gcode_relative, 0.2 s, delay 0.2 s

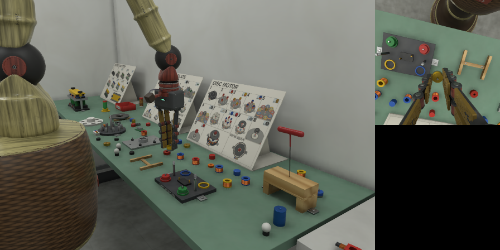R 446 -45 113, 0 1 -100, -39 92 1, 24. Base. Camera 98 -934 449, 40 87 -28, 91 -42 -1

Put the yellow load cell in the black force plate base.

G91 G1 X11.4 Y-45.3 Z-8.7 A0.0 B-0.1 C-4.6 S0.1
